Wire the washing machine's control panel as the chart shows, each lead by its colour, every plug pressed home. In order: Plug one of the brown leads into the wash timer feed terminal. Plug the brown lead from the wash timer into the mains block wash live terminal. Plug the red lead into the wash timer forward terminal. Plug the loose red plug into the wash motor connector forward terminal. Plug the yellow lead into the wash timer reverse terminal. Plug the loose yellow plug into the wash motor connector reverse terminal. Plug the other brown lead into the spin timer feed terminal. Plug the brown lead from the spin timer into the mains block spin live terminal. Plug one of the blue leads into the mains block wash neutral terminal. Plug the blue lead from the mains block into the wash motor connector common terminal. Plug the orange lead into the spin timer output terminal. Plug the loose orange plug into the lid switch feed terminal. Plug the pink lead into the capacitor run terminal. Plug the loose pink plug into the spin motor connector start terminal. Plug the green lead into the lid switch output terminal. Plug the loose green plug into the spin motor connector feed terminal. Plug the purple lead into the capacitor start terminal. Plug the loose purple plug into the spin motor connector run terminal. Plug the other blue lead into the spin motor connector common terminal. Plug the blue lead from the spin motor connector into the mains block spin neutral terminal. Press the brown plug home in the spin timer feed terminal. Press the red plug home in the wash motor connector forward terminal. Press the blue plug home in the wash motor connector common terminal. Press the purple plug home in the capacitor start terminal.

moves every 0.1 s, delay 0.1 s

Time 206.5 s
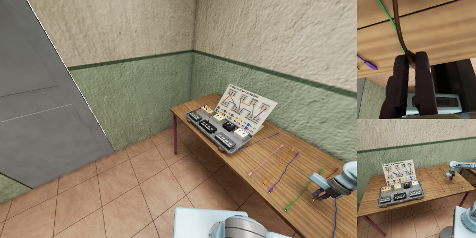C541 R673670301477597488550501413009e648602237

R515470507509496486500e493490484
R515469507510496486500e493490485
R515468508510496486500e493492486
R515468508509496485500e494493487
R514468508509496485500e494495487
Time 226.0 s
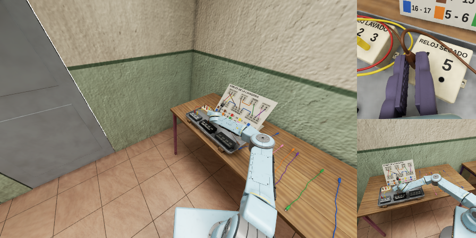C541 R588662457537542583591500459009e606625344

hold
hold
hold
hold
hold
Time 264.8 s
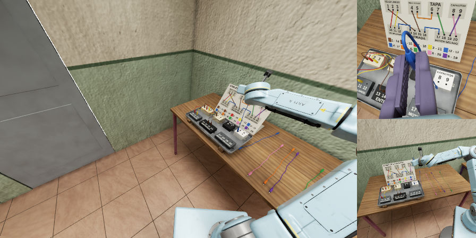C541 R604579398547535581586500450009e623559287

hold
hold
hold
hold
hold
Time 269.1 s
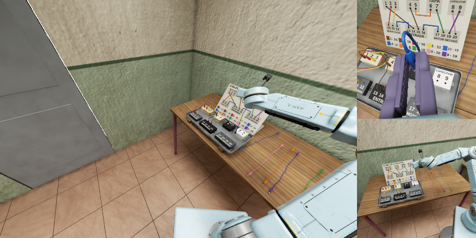C541 R605584397547535581586500450009e625561287

R501515499
R501515499
R500515501e505508504
R498514502e504509507
R496514505
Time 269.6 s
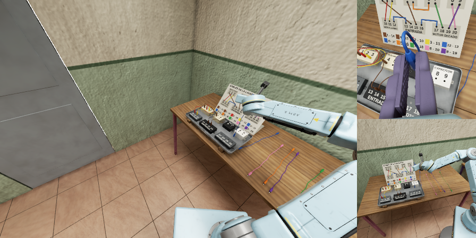C541 R606592397547535581586500450009e627565288

R495514507
R493514510
R491515513
R491516515
R491516516e498513522
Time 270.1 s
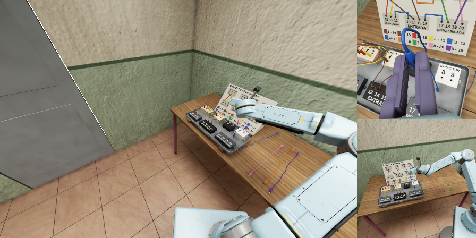C541 R602600402547535581586500450009e627568296

R490514520e496514524
R487513525e492513528
R482511529e487512532
R480509531e484512533
R479509533e481513534
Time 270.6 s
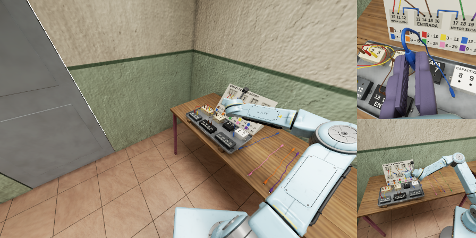C541 R595607415547535581586500450009e623575310

R478509533e481514532
R477513529e481515530
R476518525e481517529
R475521523e481519528
R475523523
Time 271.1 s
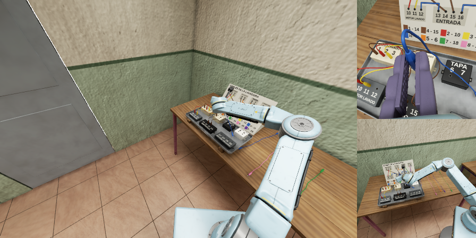C541 R583614431547535581586500449009e612583327

R476524522
R477524520500501500500
R478526515500503500500
R478529511500504500500e477523521
R478531510500504500500e477525520
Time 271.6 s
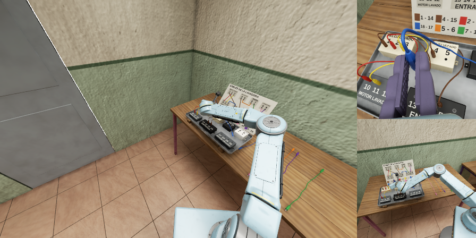C541 R570628442550535579585500447009e600593341

R479532509500504500500e477524519
R485531506500503500500
R492533504
R498534502
R500532500
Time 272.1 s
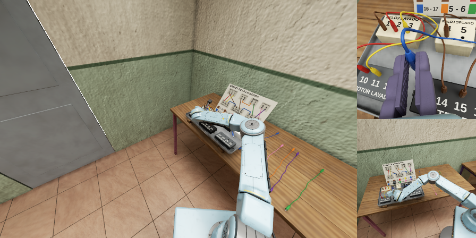C541 R562646445554535577582500443009e590606350

R501528499e501520503
R501525500
R501520500
R500515499
R499513499
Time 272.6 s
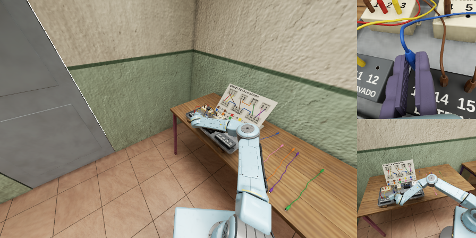C541 R562659445554535577582500443009e589615351

R499512500
R500510500
R500508500
hold
hold
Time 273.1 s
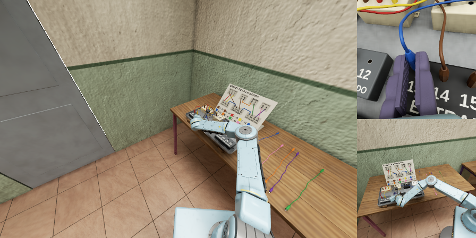C541 R562665445554535577582500443009e589618352

hold
hold
hold
hold
hold
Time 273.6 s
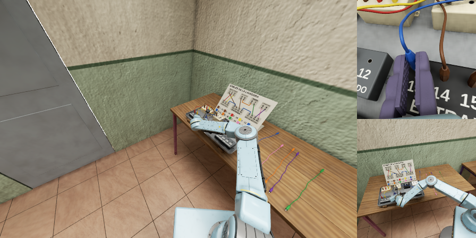C541 R562665445554535577582500443009e589618352

hold
hold
hold
hold
hold
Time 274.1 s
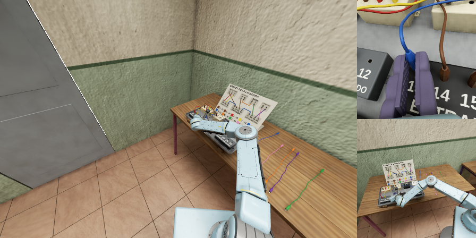C541 R562665445554535577582500443009e589618352

hold
hold
hold
hold
hold
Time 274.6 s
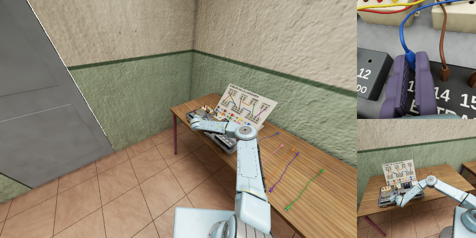C541 R562665445554535577582500443009e589618352

hold
hold
hold
hold
hold
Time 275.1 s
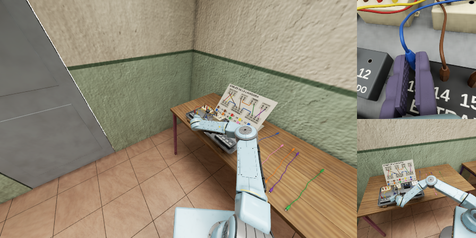C541 R562665445554535577582500443009e589618352

hold
hold
hold
hold
hold
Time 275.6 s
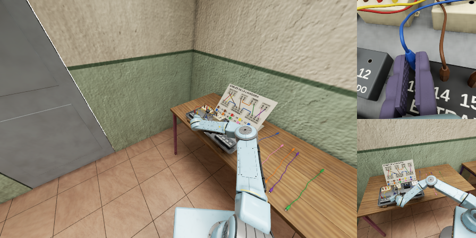C541 R562665445554535577582500443009e589618352

hold
hold
hold
hold
hold
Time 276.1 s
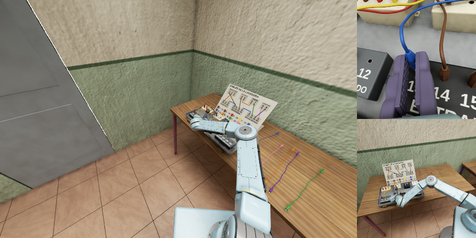C541 R562665445554535577582500443009e589618352

hold
hold
hold
hold
hold
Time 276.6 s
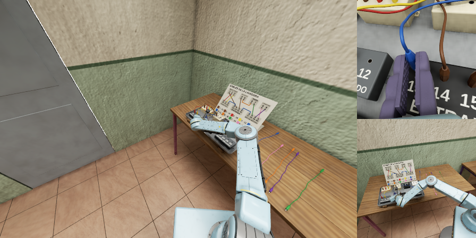C541 R562665445554535577582500443009e589618352

hold
hold
hold
hold
hold
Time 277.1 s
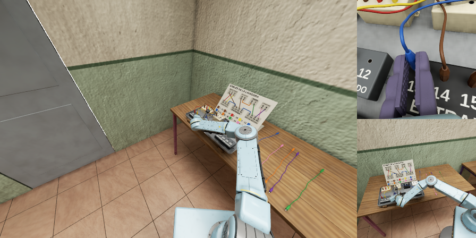C541 R562665445554535577582500443009e589618352

hold
R500503499
R501505498
R501506498
R501505499
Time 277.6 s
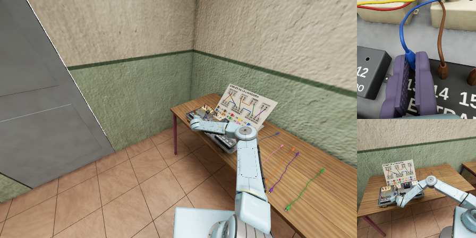C541 R562666445554535577582500443009e589619352

R500506500
R500506500
R500505499500501500500
hold
hold
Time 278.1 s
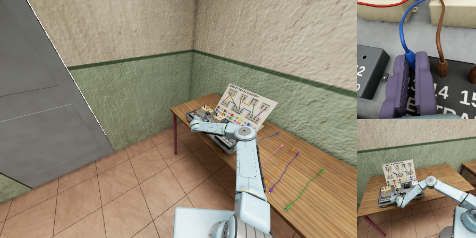C541 R562668445554534577582500442009e589621352

hold
hold
hold
hold
R501505500
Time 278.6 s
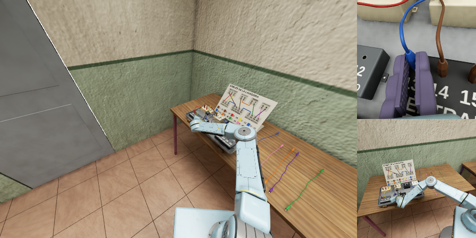C541 R562668445554534577582500442009e589621352

R501506500
R501507500
R501508500
R501510500
R500510500
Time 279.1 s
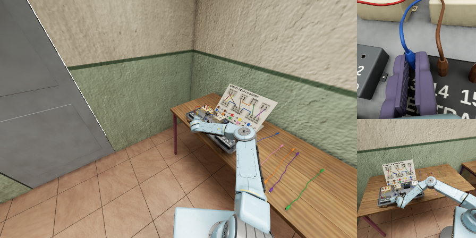C541 R562669445554534577582500442009e588621352

R500509500
R501511500
hold
hold
hold
